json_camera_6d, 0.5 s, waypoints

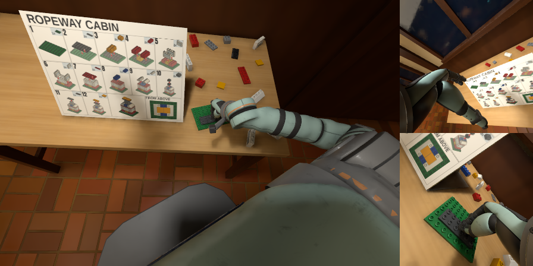R 52 -61 644, -11 41 91, -30 -88 36, 0, tips 12 42 103, 18 38 104, 4 40 104. L -198 -198 174, -10 41 90, 49 81 -32, 81, tips 13 10 103, 18 -89 104, 3 -90 105. Base. Head -30 55. Camera 1274, 10 -42 -90
{"right": {"position": [0.052, -0.061, 0.644], "rotation": [-0.948, 0.232, -0.217, -0.299, -0.884, 0.360], "gripper": 0.000, "thumb": [0.012, 0.042, 0.103], "index": [0.018, 0.038, 0.104], "middle": [0.004, 0.040, 0.104]}, "left": {"position": [-0.198, -0.198, 0.174], "rotation": [0.865, -0.410, 0.288, 0.490, 0.812, -0.316], "gripper": 0.081, "thumb": [0.013, 0.010, 0.103], "index": [0.018, -0.089, 0.104], "middle": [0.003, -0.090, 0.105]}, "base": [0.000, 0.000, 0.000], "head": [-0.524, 0.960]}

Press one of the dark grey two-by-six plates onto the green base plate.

{"right": {"position": [0.052, -0.064, 0.636], "rotation": [-0.948, 0.231, -0.220, -0.300, -0.880, 0.369], "gripper": 0.000, "thumb": [0.013, 0.043, 0.102], "index": [0.017, 0.035, 0.103], "middle": [0.003, 0.039, 0.104]}, "left": {"position": [-0.197, -0.200, 0.176], "rotation": [0.865, -0.410, 0.289, 0.490, 0.812, -0.316], "gripper": 0.081, "thumb": [0.013, 0.010, 0.103], "index": [0.018, -0.089, 0.104], "middle": [0.003, -0.090, 0.105]}, "base": [0.000, 0.000, 0.000], "head": [-0.522, 0.959]}
